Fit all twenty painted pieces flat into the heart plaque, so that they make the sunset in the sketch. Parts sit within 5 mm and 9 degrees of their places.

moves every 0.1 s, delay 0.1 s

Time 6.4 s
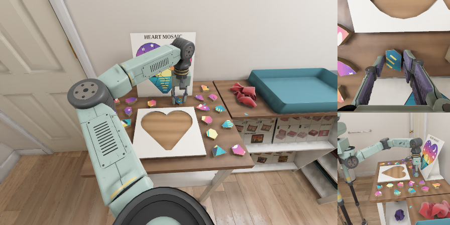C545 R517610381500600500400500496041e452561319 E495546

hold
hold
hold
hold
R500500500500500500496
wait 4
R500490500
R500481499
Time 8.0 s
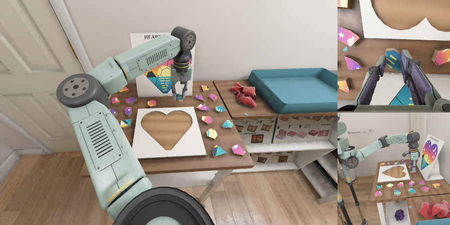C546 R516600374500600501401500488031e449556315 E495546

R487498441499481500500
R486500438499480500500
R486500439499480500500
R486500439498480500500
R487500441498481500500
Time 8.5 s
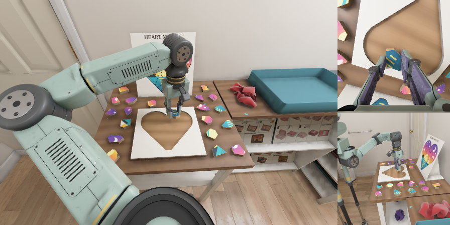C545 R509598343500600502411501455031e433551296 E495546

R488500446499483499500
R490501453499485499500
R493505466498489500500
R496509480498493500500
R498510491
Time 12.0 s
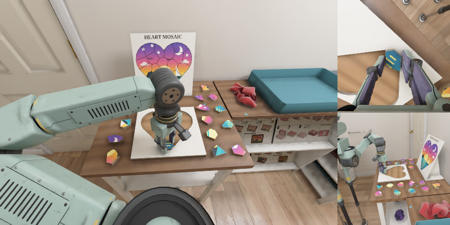C546 R503606313500600500429500429037e422552274 E495546

R504486506500493500500
R508490513500483500507
R512496522500472500500e514484518
R516499529500463500500e515496531
R520500534500456500500e518501537
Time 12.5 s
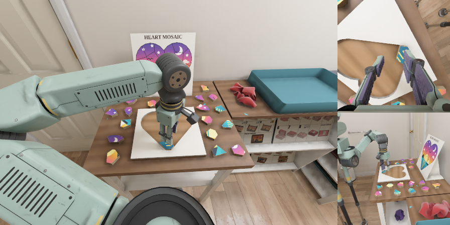C545 R507601321500600500455500411043e426545278 E495546

R522501536500452500500e521504539
R522500537501451500500e522502536
R521500537501451500500e523500532
R521500537501451500500e523504531
R522500537501451500500e525502529
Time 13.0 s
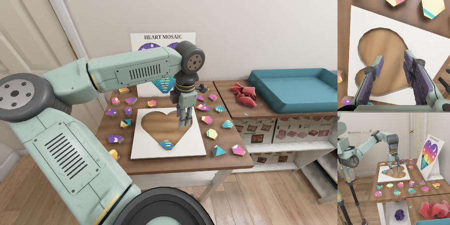C545 R518600341500600499543499410044e437546298 E495546

R522500538501451500500e527500527
R522500537501451500500e527503526
R522500538501450500500e529499523
R522500538501450500500e530498521
R521500537502451500500e530504522
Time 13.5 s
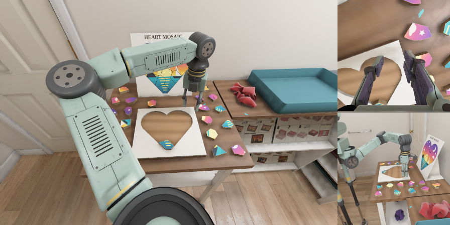C546 R530600361500600499598500481044e452546313 E495546

R522500538502451500500e531503520
R521501537501452500500
R521501535501454500500
R518504532501458500500
R514508525501467500500
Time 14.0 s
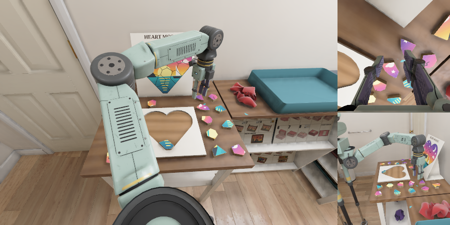C545 R542601381500600499576501565044e470546324 E495546

R509512516501479500500
R505511509501488500500
R502506504
hold
hold
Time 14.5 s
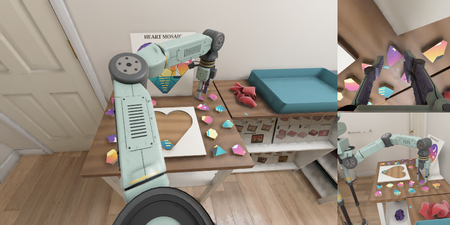C545 R545605388500600499555501584044e478548328 E495546

hold
R500505501
R500510501
R500512501
R500510500
R500506500
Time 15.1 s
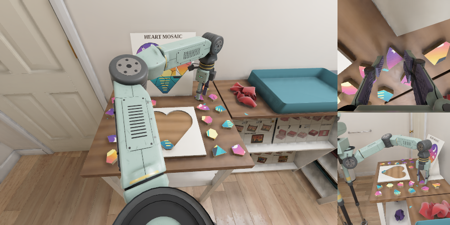C546 R545609388500600500555500584044e478549328 E495546

R500502500
hold
R500500500500500500486
hold
hold
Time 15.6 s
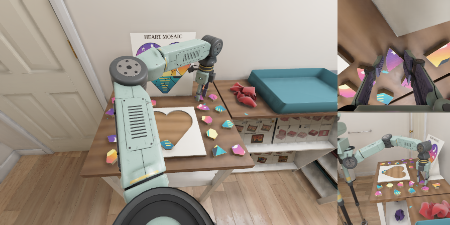C545 R545610388500600500555500584041e478550328 E495546

hold
hold
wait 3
R500491500
R499481500500501500500
R495476497500504500500
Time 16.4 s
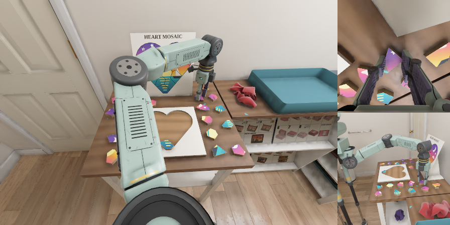C546 R545609388500600500555500584034e478549328 E495546

R488478493500507500500
R476482486500514500500
R466487480500520500500
R457493475499526500500
R451498471499530500500
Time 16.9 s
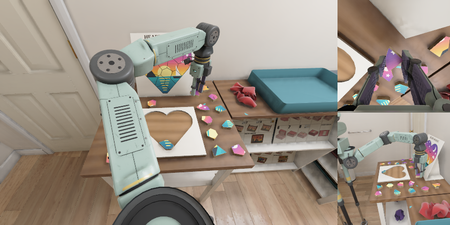C545 R536598382500600501570499571034e468544322 E495546

R450501470499531500500
R449501470499531500500e454510470
R450500470499530501500e457513468
R450500471499530501500
R449501470498531500500
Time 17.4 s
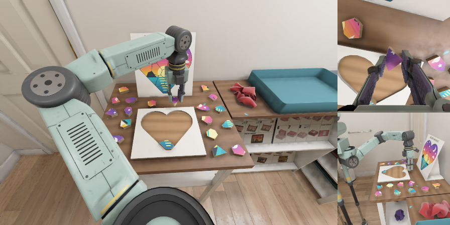C545 R509598366500600501598500522034e442547305 E495546

R450501470498531500500
R453501472499529501500
R462501478499523501500e478506465
R473505484499516500500e487496472
R483509490499511500500e492498482
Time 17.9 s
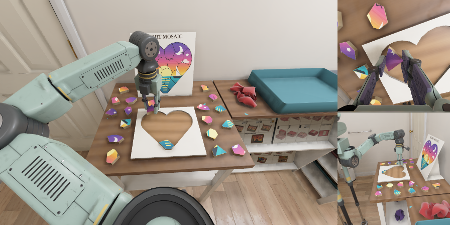C545 R484598351500600500595500469034e425554285 E495546

R492510495e496503493
R498509499e498504498
R500505500500500500500
R500501500
hold
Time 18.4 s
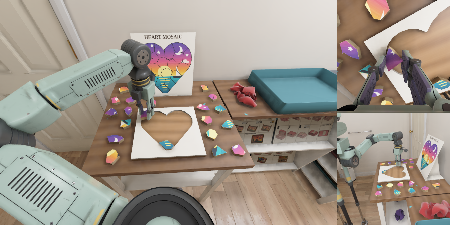C546 R479602348500600500592500460034e423554279 E495546

hold
R500500501
R500501502
R500503502
R500505501
R500508500
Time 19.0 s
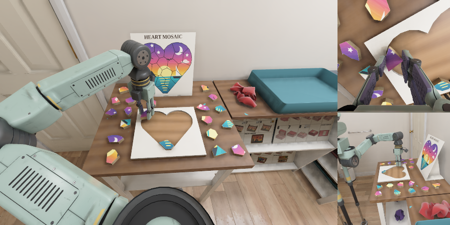C545 R479603349500600500592500460034e423555280 E495546

R500509500
R499507500
R499503500
R499501500
R499501500
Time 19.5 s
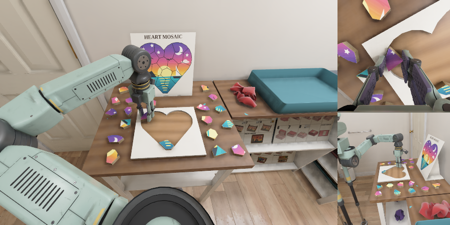C545 R479606349500600500592500460034e422556280 E495546

hold
hold
hold
R500500500500500500514
R500500500500500500505
hold
